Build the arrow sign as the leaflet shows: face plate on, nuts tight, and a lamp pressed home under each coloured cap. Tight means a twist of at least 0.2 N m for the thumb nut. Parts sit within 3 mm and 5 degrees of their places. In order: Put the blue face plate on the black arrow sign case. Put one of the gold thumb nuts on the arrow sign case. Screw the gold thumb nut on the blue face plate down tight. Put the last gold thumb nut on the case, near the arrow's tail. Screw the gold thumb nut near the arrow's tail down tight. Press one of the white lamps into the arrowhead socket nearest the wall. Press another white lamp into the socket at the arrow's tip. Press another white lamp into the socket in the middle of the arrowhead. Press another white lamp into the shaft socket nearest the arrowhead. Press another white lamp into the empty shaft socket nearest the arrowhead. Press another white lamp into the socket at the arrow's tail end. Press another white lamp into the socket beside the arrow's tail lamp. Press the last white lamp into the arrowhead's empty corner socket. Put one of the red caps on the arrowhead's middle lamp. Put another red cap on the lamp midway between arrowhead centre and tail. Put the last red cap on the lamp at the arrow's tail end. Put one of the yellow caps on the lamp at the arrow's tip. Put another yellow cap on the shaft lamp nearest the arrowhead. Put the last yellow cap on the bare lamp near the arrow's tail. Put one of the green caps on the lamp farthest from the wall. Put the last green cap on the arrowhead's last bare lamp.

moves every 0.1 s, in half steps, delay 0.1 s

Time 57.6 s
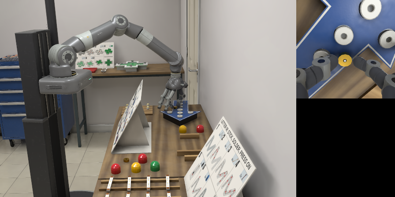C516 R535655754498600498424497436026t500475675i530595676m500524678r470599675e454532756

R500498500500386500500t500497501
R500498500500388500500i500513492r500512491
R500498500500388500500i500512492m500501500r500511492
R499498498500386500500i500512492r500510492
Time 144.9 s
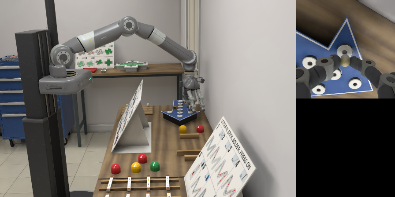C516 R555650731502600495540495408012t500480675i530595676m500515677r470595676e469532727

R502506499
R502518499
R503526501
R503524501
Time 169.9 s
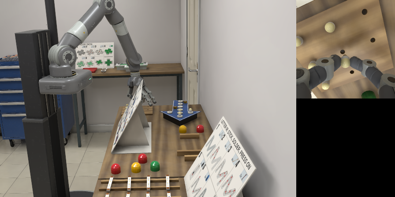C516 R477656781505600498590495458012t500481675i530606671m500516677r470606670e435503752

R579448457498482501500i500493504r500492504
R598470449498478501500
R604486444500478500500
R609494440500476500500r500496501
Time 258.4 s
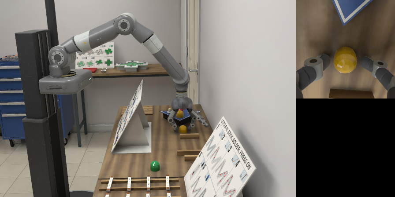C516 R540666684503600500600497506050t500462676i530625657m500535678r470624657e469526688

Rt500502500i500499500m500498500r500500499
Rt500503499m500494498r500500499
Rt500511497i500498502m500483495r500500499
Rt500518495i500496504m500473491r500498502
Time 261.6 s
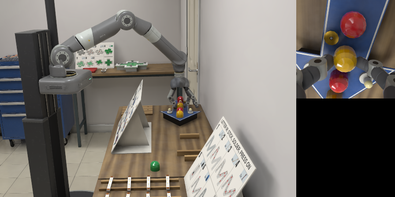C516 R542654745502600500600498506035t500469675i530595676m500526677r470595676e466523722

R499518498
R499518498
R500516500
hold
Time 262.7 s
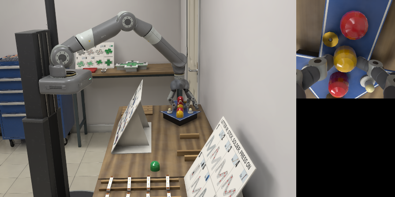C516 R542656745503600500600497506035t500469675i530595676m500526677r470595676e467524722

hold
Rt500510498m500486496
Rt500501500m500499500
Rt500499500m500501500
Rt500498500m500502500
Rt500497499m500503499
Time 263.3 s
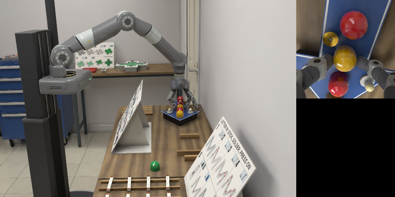C516 R542655745503600500600497506037t500467676i530595676m500528678r470595676e467524722

R500496500500498500500t500494500i500509496m500508500r500508496
R500476500t500494500i500517491r500517491
R494454501t500497500i500520488r500518489
R473438503500496500500i500519487r500514490
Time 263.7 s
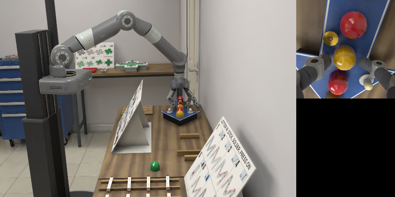C516 R543654745503600500600497507047t500463676i530599674m500533678r470599675e466523722

R449440507500492500500i500513490r500507495
R416462512500486500500i500509493r500508494
R389486515498482501500
R379498513499478503500i500505496
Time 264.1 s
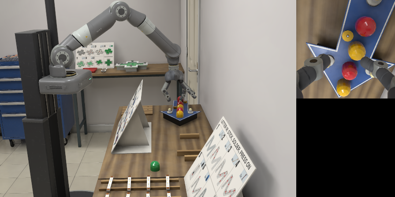C516 R532642746504600501599496513052t500461676i530621661m500536678r470615666e457509721

R378500509499476503500r500505496
R376500501499476503500i500502498r500505495
R375500498501476502500r500505495
R377500488501478502500r500505496
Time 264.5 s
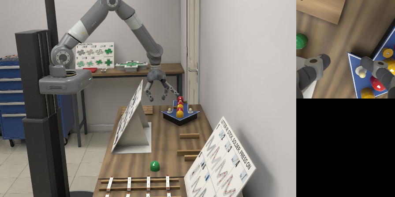C516 R505641749504600501595496530052t500461676i530625657m500536678r470620661e445496721

R380500480499478503500
R381502473499478503500
R384504468499480503500
R394518465499484503500
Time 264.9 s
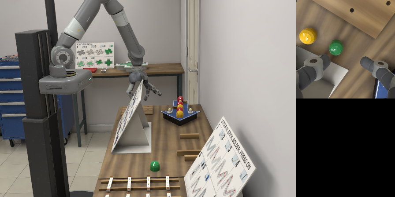C516 R481641746504600501589496545052t500461676i530625657m500536678r470624658e434486718

R410534469499486503500
R444544481
R474544491
R490528498
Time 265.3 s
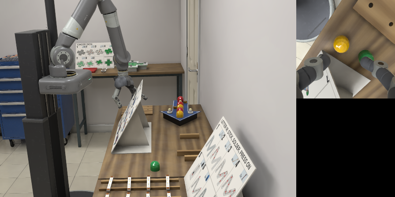C516 R459648739503600501583497555052t500461676i530625657m500536678r470625657e431485720

R497508499500500500500
hold
R500500500
R500504500
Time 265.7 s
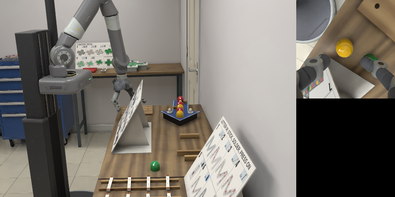C516 R457651738503600501583497555052t500461676i530625657m500536678r470625657e433487722

R502520499
R502538499
R500552500
R500554500
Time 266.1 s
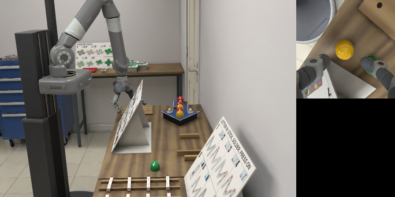C516 R458656738502600501583497555052t500461676i530625657m500536678r470625657e437490725

R500544500
R499532498
R499518498
R500504500
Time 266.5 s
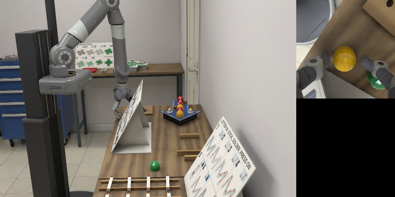C516 R458666738502600501583498555052t500461676i530625657m500536678r470625657e445498731

hold
hold
Rt500504500m500496500
Rt500511500m500489500
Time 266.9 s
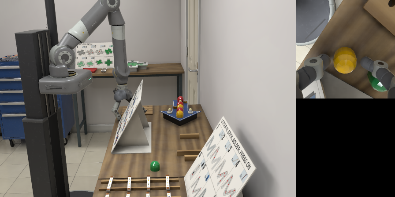C516 R458666738503600501583497555052t500461676i530625657m500536678r470625657e445499732

Rt500504500i500498501m500493499r500498502
Rt500502500i500500499m500499500r500499500
Rt500503499i500500501m500495499r500499501
Rt500511497i500497503m500484496r500496503
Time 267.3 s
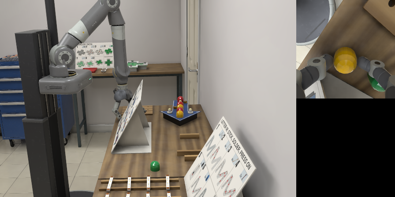C516 R458666738503600501583497555041t500466676i530623657m500530678r470623658e445499732

Rt500518495i500495504m500473491r500492506
Rt500519494i500492506m500472490
R500496500t500520494i500492506m500472490r500492506
R500476500500502500500i500492506r500492505
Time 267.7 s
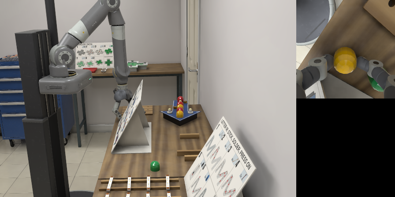C516 R458666738503600501583497555036t500468675i530617662m500527677r470616663e445499732

R503452501500504500500i500492505r500492505
R511430504500508500500t500519494i500492505r500492505
R524420511500512500500i500492505r500493504
R551426522500514500500i500493504r500493504
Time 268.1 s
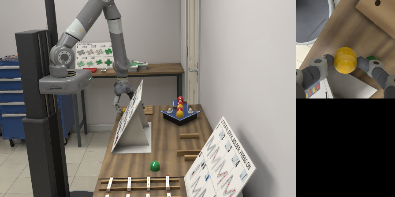C516 R459654739503600501586497551036t500469675i530608669m500528677r470607669e438491726

R573440532501518502500i500493504r500493504
R591458539501520502500i500493504r500494503e510502483
R604474544500522500500i500494503r500495503
R609488546500524500500i500494503r500495503
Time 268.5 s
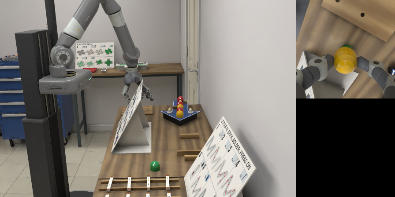C516 R476642746503600501592497539036t500469675i530599674m500528677r470599674e433486720

R612496547500524500500
R613500549500524500500
R613500549501526497500
R615500548501526497500
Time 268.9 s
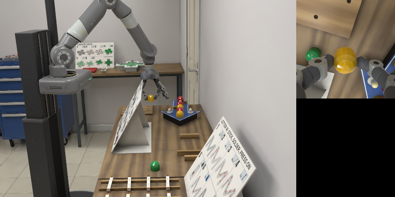C516 R501642757502600500598498521036t500469675i530595676m500528677r470595676e443495725

R615500548501524497500
R614500547501522497500
R612500547501522497500
R604502544501520497500
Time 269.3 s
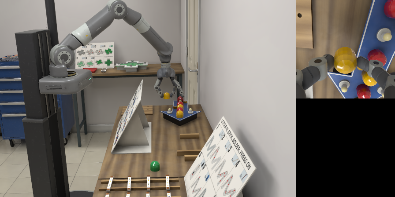C516 R526642767502600500600498502036t500469675i530595676m500528677r470595676e454509732

R596504541501518497500
R572516530501512497500
R543530518501508497500
R518524507
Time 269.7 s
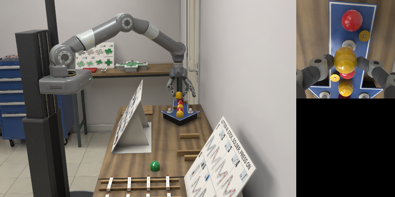C516 R544644775502600499599498490036t500469675i530595676m500528677r470595676e463527738

R507508501
R502500499501500497500
hold
hold
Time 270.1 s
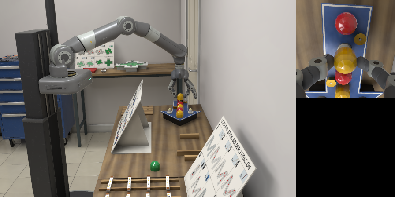C516 R546647775503600500599497489036t500469675i530595676m500528677r470595676e464532739

R500510500
R499524498
R499532498
R500530500
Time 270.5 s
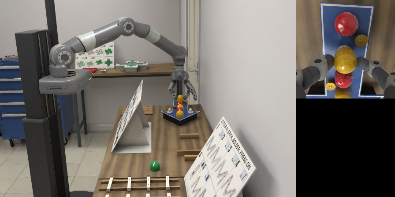C516 R546649775503600500599497489036t500469675i530595676m500528677r470595676e465533739

R500524500
R498520501
R500520500
R500518500
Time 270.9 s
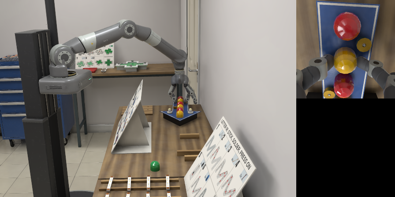C516 R546656775503600500599497489036t500469675i530595676m500528677r470595676e466536740

R499516498
hold
hold
R500504500
R500494500
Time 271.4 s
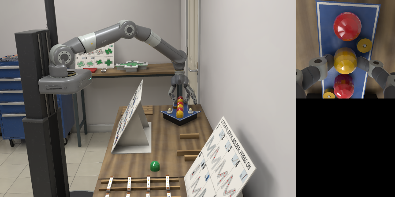C516 R545656775503600500599497489035t500469675i530595676m500528677r470595676e466537740

R500494500
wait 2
Rt500509498m500485496
Rt500501500m500499500
Rt500499500m500501500
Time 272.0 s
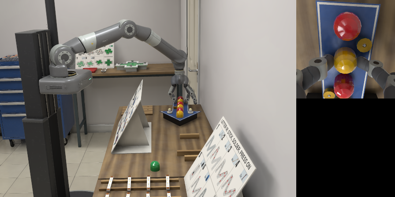C516 R545656775503600500599497489036t500469675i530595676m500528678r470595676e466536740

Rt500498500m500502500
Rt500497499m500503499
R500494500t500494500i500509496m500507500r500508496
R499476498t500494500i500519490r500517491
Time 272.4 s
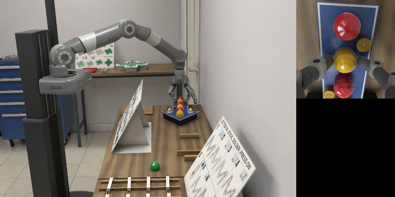C516 R546655776503600500599497489042t500466676i530595676m500531678r470595676e466536740

R498454496t500496500i500520488r500520488
R497436482i500516489r500516489
R493430459i500512490r500513490
R490450426i500509493r500510492
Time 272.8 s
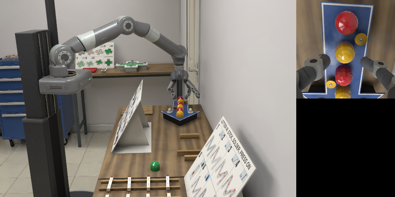C516 R545646774503600500599497489053t500461676i530615665m500537678r470614665e464530738

R486474397500502500500i500506495
R484492383499504503500
R482498379499504503500i500501499
R482500379r500501499
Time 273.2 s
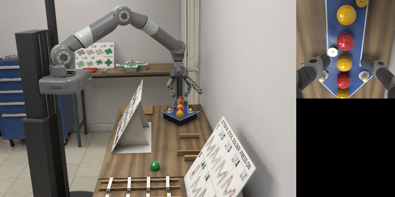C516 R543639754504600500599496488053t500461675i530624658m500537678r470624658e461516727

R482498379500504500500
R480500378
R481500380499504503500
R481500380499504503500
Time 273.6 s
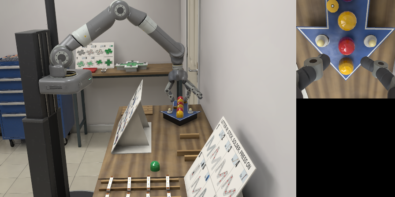C516 R538639727504600500599496485053t500461675i530624657m500537678r470625657e459509714

R479500381500504500500
R476498380500504500500
R476498380
R477500381500504500500
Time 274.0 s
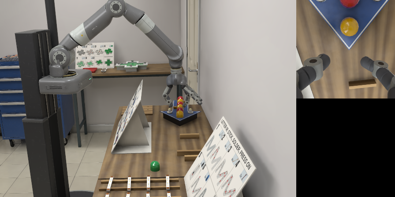C516 R534639700503600500598497483053t500461675i530624657m500537678r470625657e457505700

R475502382
R473500381498504501500
R471500382498504501500
R471500382500504500500
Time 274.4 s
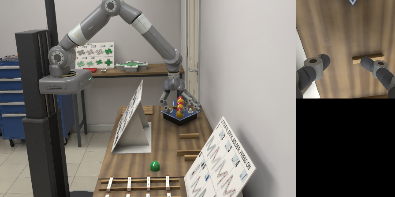C516 R528639674503600499598497480053t500461675i530624657m500537678r470625657e454503687

R469500383500504500500
R468498381500504500500
R466500382500504500500
R463500383500504500500
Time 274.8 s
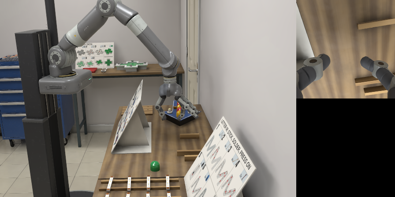C516 R521639648503600499597497478053t500461675i530624657m500537678r470625657e450503674

R462500386500504500500
R462498386498504501500
R462500386498504501500
R461500384
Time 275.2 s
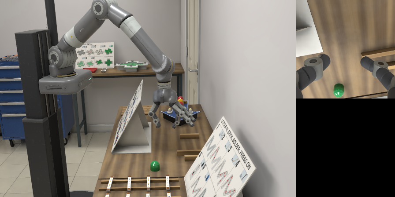C516 R514639626503600500597497475053t500461675i530624657m500537678r470625657e446506662

R459500385500502500500
R460502387500504500500
R461510390
R466528401499502498500
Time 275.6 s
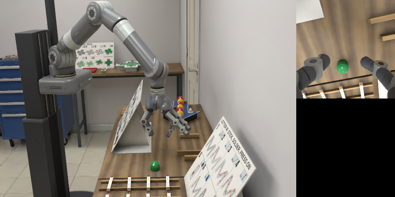C516 R505639600503600500596497473053t500461675i530624657m500537678r470625657e442511649

R472546421
R484552453
R496548480
R500528496
